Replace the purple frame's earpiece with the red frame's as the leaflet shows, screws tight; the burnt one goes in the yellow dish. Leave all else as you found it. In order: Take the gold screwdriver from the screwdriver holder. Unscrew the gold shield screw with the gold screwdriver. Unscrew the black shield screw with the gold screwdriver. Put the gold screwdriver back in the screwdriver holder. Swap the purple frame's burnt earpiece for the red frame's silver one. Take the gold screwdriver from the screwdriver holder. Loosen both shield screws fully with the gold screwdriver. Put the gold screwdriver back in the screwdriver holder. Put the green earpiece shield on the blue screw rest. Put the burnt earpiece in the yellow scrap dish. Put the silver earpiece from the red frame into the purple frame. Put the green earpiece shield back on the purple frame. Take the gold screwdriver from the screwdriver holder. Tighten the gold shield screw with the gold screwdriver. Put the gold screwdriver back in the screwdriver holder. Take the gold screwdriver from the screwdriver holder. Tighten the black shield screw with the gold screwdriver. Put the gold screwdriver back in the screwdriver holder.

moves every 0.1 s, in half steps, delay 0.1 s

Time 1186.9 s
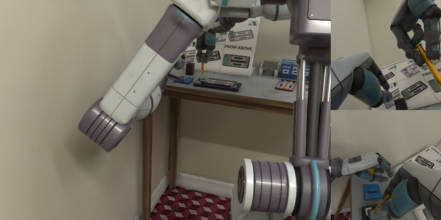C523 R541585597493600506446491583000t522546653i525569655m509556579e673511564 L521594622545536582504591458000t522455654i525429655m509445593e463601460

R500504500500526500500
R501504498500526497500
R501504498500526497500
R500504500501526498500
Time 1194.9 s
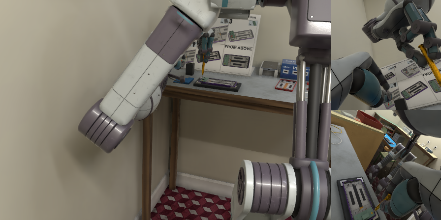C523 R541586597505600492533491406000t521546653i525569655m509556579e616515567 L521594622545536582504591458000t522455654i525429655m509445593e463602460

R502504501499502502500
hold
hold
R500504500500504500500
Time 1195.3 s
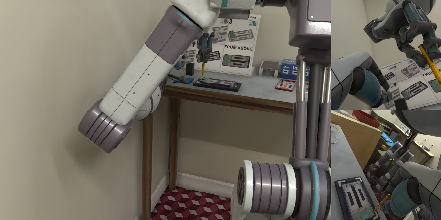C523 R541586597504600492531491405000t521546653i525569655m509556579e616516567 L521594622545536582504591458000t522455654i525429655m509445593e463602460

R500506500500510500500
R503506500500514500500
R503504500500518500500
R502504501500522500500
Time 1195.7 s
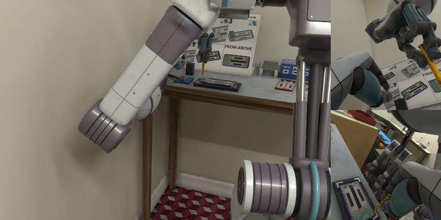C523 R541586597504600492525491404000t521546653i525569655m509556579e618516568 L521594622545536582504591458000t522455654i525429655m509445593e463602460

R503504502500524500500
R502504501499526502500
R502504501499526502500
R502504501500526500500
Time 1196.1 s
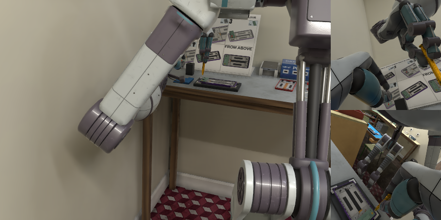C523 R541586597502600491508491401000t521546653i525569655m509556579e623517568 L521594622545536582504591458000t522455654i525429655m509445593e463602460

R500504500500524500500
R500504500499524502500
R502504501499526502500
R502504501500526500500
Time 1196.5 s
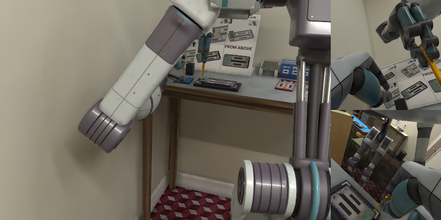C523 R541586597501600491489491401000t521546653i525569655m509556579e629518569 L521594622545536582504591458000t522455654i525429655m509445593e463602460

R502506501500526500500
R500504500499526502500
R502504501499526502500
R502504501499526502500t505518494
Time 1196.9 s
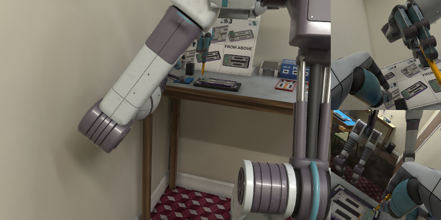C523 R541586597500600491470491405000t521546653i525569655m509556579e635519569 L521594622545536582504591458000t522455654i525429655m509445593e463602460

R502504501502526501500
R502504501502524501500
R502504501499524502500
R500504500499526502500
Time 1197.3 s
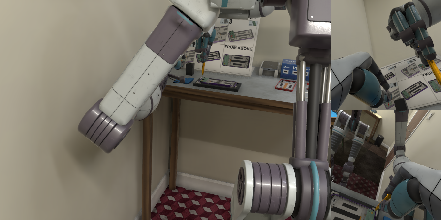C523 R541586597498600491453491412000t522546653i525569655m509556579e643520569 L521594622545536582504591458000t522455654i525429655m509445593e463602460

R500504500500526500500
R502504501500526500500
R502504501500526503500
R502504501500526503500
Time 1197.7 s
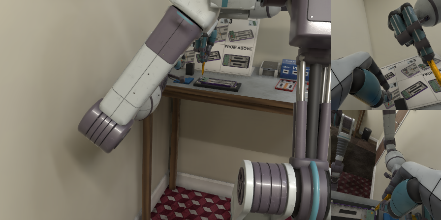C523 R541586597497600491437491423000t522546653i525569655m509556579e650520568 L521594622545536582504591458000t522455654i525429655m509445593e463602460

R501504498500524500500
R502504501500524500500
R502504501499526502500
R503504500500526503500
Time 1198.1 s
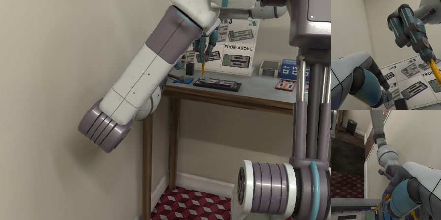C523 R541586597495600492424491435000t522546653i525569655m509556579e656520567 L521594622545536582504591458000t522455654i525429655m509445593e463602460

R501504498502526501500
R503504500500526500500
R503504500500526500500
R502504501502524501500
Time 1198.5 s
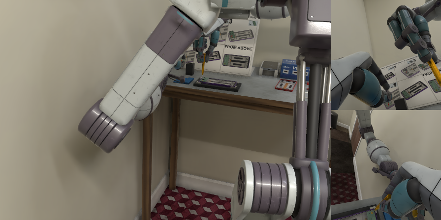C523 R541586597493600493413491451000t522546653i525569655m509556579e663518566 L521594622545536582504591458000t522455654i525429655m509445593e463602460

R502504501502524501500
R500504500499526502500
R502504501500526500500
R503504500500522500500
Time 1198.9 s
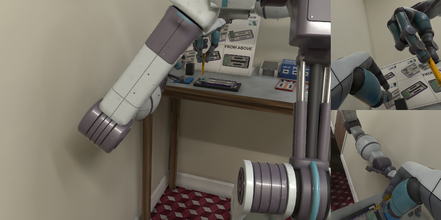C523 R541586597492600495406491468000t522546653i525569655m509556579e669516565 L521594622545536582504591458000t522455654i525429655m509445593e463602460

R500504500502520501500
R500504500502516501500
R502504501500512500500
hold
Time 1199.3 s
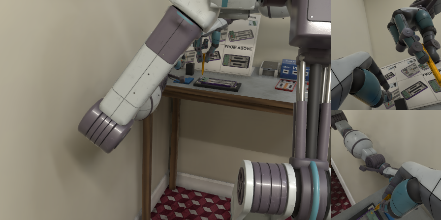C523 R541586597492600496402491483000t522546653i525569655m509556579e672512564 L521594622545536582504591458000t522455654i525429655m509445593e463602460

hold
R500500503
R500496503
R500494500500492500500
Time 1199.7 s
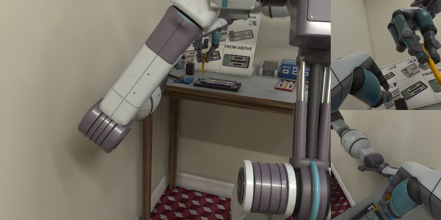C523 R541585598491600496401491486000t522546653i525569655m509556579e673511564 L521594622545536582504591458000t522455654i525429655m509445593e463602460

R500494500500482500500
R500496500500470500500
R498496499500458500500
R498498499500448500500
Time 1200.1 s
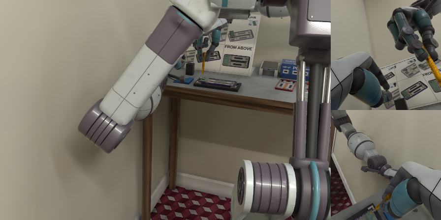C523 R542584598492600495404491473000t522546653i525569655m509556579e670514565 L521594622545536582504591458000t522455654i525429655m509445593e463602460

R499500502500438500500
R499502502498426499500
R497500500500416497500
R496500499500412497500t503518494
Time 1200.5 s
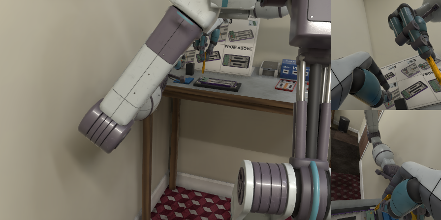C523 R542584598493599492426490434000t522546653i525569655m509556579e657520567 L521594622545536582504591458000t522455654i525429655m509445593e463602460

R496500499500412497500
R496500499502412497500
R498500499502412497500
R498500499501412496500
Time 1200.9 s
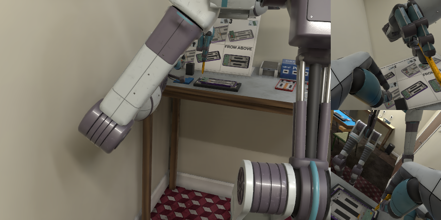C523 R541584598498600490481490402000t522546653i525569655m509556579e633519569 L521594622545536582504591458000t522455654i525429655m509445593e463602460

R496500499502412497500
R496498499503412495500e418454489
R498498499503412495500e432432489
R501498498502412497500e448428491
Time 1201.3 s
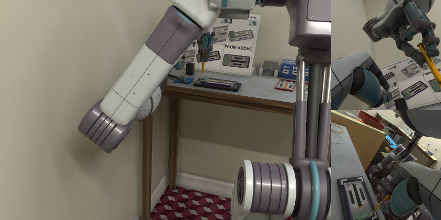C523 R541585597504600492544491411000t522546653i525569655m509556579e614514567 L521594622545536582504591458000t522455654i525429655m509445593e463602460

R501500498502412497500
R501498498504412498500
R501500498503412500500e509478501
R501498498501412498500e527498507
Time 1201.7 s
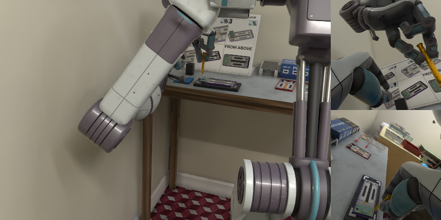C523 R541584597508600497589491456000t522546653i525569655m509556579e607502566 L521594622545536582504591458000t522455654i525429655m509445593e463602460

R503498500503414500500e542510510
R503502500503414500500e555522512
R500498500502412501500e565528511
R501504496502412501500e578544511
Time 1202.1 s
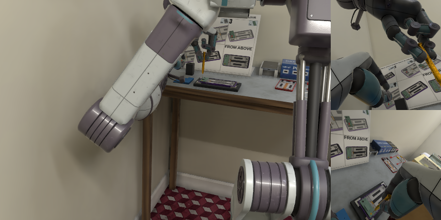C523 R542584598508600503598491518000t522546653i525569655m509556579e615503568 L521594622545536582504591458000t522455654i525429655m509445593e463601460

R501498498503412502500e589552506
R503500500503412502500e595546503
R503500500502412501500e600544499
R503502500502412501500e602518498
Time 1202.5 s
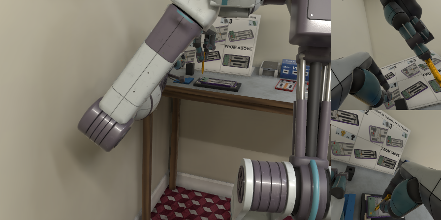C523 R541584597505600507567492574000t522546653i525569655m509556579e633512569 L521594622545536582504591458000t522455654i525429655m509445593e463601460

R502498501502412504500
R503498500502412504500
R503498500499412504500e609486483
R503500500499412504500
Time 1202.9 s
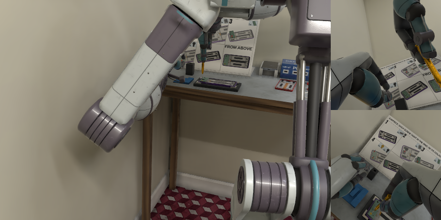C523 R541584598500600509508491599000t522546653i525569655m509556579e653511568 L521594622545536582504591458000t522455654i525429655m509445593e463601460

R504498501499414504500e599492477
R503498502499420504500
R502498501499430504500
R500498500499442504500
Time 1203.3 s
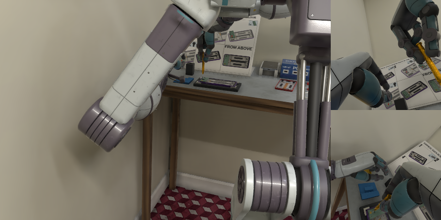C523 R542584597495600507449492585000t522546653i525569655m509556579e671508564 L521594622545536582504591458000t522455654i525429655m509445593e463601460

R499498502498452503500
R500498503498464503500
R500498503498476503500
R503500500498490503500
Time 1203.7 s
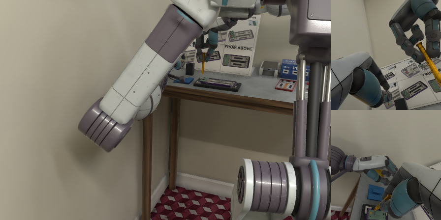C523 R541584598493600505422491562000t522546653i525569655m509556579e677502563 L521594622545536582504591458000t522455654i525429655m509445593e463601460

R501502498499502502500
R500502500499508502500
R500502500499508502500
hold
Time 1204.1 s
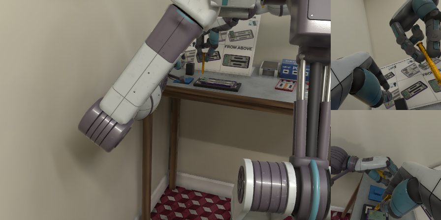C523 R542584598491600503421491561000t522546653i525569655m509556579e678502562 L521594622545536582504591458000t522455654i525429655m509445593e463601460

hold
R500500500
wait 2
R500502500
R500504500
R500504500
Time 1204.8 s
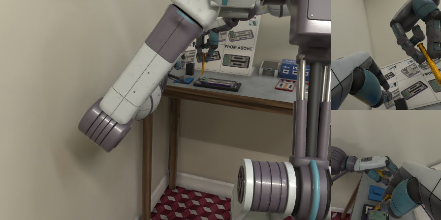C523 R542585597491600503422491562000t522546653i525569655m509556579e678503562 L521594622545536582504591458000t522455654i525429655m509445593e463601460

R500504500
hold
R500504500
hold
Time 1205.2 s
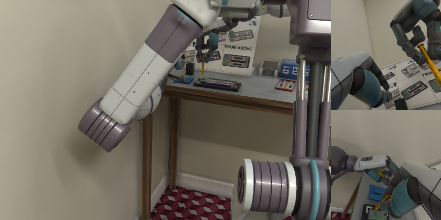C523 R542585597491600503422491562000t522546653i525569655m509556579e678503562 L521594622545536582504591458000t522455654i525429655m509445593e463601460

hold
R500504500501504498500
R498504499501510498500t502518494
R498504499500514500500
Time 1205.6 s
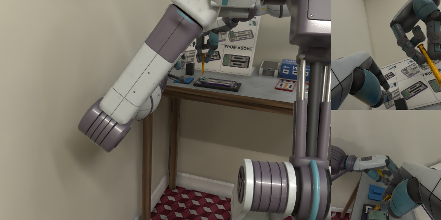C523 R542585597491600504423491563000t522546653i525569655m509556579e677504563 L521594622545536582504591458000t522455654i525429655m509445593e463601460

R498506499500518500500
R498506499500522500500e491514503
R498506499500524500500
R500506500500526500500
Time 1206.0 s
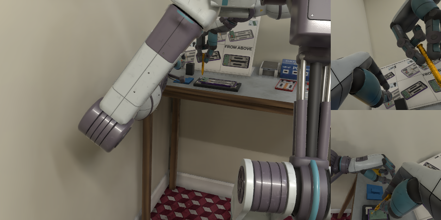C523 R541585597492600505433491573000t521546653i525569655m509556579e676506563 L521594622545536582504591458000t522455654i525429655m509445593e463601460

R500506500498526499500
R500506500498526499500
R498506499501526498500
R498506499501524498500
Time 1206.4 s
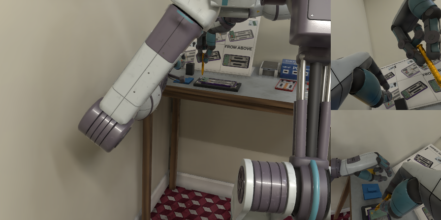C523 R542585597493600506448491585000t521546653i525569655m509556579e674510564 L521594622545536582504591458000t522455654i525429655m509445593e463601460

R498506499501524498500
R500506500501526498500
R500506500500526500500
R498506499498526499500
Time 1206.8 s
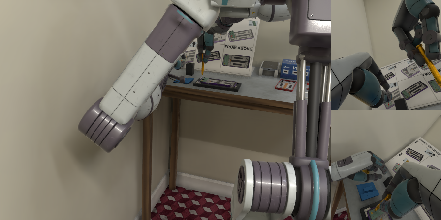C523 R541585597494600508464491593000t521546653i525569655m509556579e669512565 L521594622545536582504591458000t522455654i525429655m509445593e463601460

R500506500500526497500
R500506500501526498500
R498506499500524500500
R500506500500524497500
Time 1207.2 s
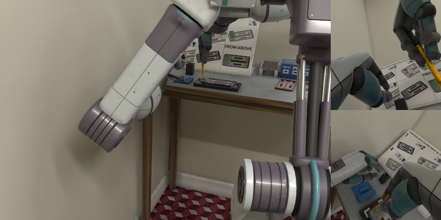C523 R541585597495600508482491598000t521546653i525569655m509556579e664514566 L521594622545536582504591458000t522455654i525429655m509445593e463601460

R500506500500526497500
R498506499500526500500
R498506499500526500500
R500506500500526497500
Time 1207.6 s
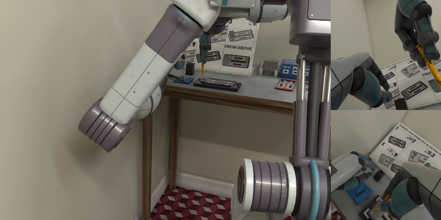C523 R541585597497600509501491600000t521546653i525569655m509556579e658516567 L521594622545536582504591458000t522455654i525429655m509445593e463601460

R500506500500526497500
R499506502501526498500
R497506500500524500500
R500506500498524499500
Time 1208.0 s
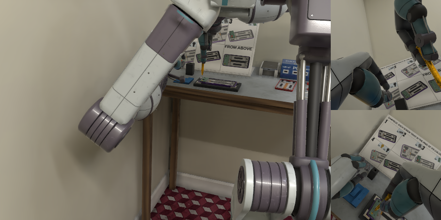C523 R541585597499600509519491598000t521546653i525569655m509556579e652518568 L521594622545536582504591458000t522455654i525429655m509445593e463601460

R500506500500526497500e465494505
R498506499501526498500
R498504499501526498500
R498504499498526499500
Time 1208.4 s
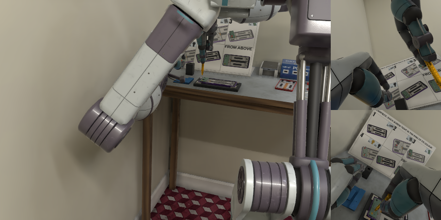C523 R541585597500600509537491592000t521546653i525569655m509556579e646518568 L521594622545536582504591458000t522455654i525429655m509445593e463601460

R500506500498524499500
R500506500498524499500
R500506500501526498500
R500506500501526498500
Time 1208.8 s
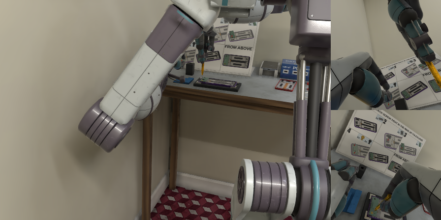C523 R542585597502600508553492584000t521546653i525569655m509556579e640521568 L521594622545536582504591458000t522455654i525429655m509445593e463601460

R500504500498526499500
R500504500498526499500t504517494
R500506500500526500500e470490501
R500506500500524500500e471466504
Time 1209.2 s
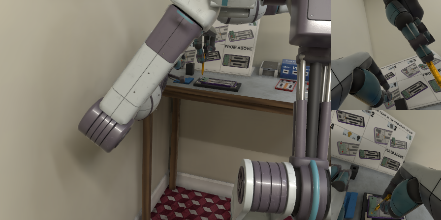C523 R541586597504600508568492573000t521546653i525569655m509556579e634524568 L521594622545536582504591458000t522455654i525429655m509445593e463601460

R500506500500524497500e471460504
R498504499498524499500e469466503
R500506500498522499500e474474502
R502506501498516499500e480482501
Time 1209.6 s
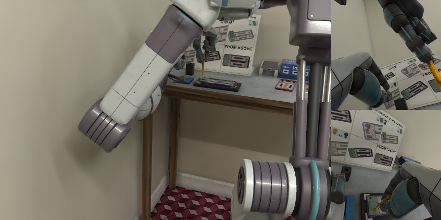C523 R541585597505600507580491560000t521546653i525569655m509556579e628516569 L521594622545536582504591458000t522455654i525429655m509445593e463601460

R500506500500510500500
R500506500500506500500e493494500
hold
hold
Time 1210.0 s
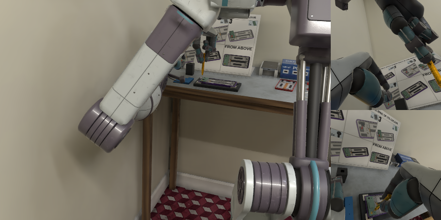C523 R542585597506600507584491554000t521546653i525569655m509556579e626513569 L521594622545536582504591458000t522455654i525429655m509445593e463602460

hold
R500506500500504500500
R500506503500510500500e490494498
R499506502498514499500e482486497
R499506502498518499500e478484500
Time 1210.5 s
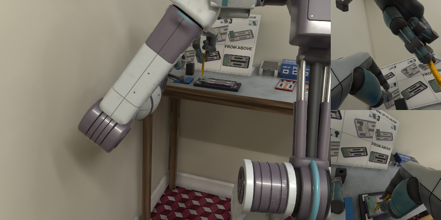C523 R542586597506600507585491551000t521546653i525569655m509556579e625512569 L521594622545536582504591458000t522455654i525429655m509445593e463601460

R498506499500522500500e477484498
R499506502500524500500e475482497
R499506502500526500500e475482497
R500506500498526499500e477488498
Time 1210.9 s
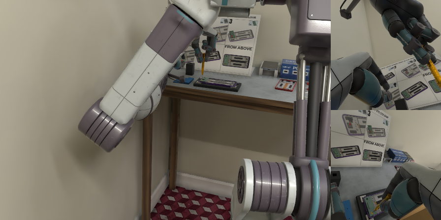C523 R541586597507600506592491538000t521546653i525569655m509556579e620508568 L521594622545536582504591458000t522455654i525429655m509445593e463601460

R500506500498526499500e478490497
R499506502500526500500e479490495
R499506502500524500500e479490495
R500506500498524499500e481494496
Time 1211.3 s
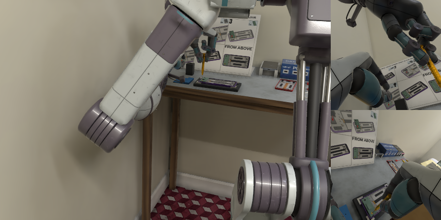C523 R541586597508600505598491519000t521546653i525569655m509556579e615505568 L521594622545536582504591458000t522455654i525429655m509445593e463601460

R500506500497526500500e482496497
R499506502499526502500e483496496
R500506503500526500500e483496496
R500506500498524499500
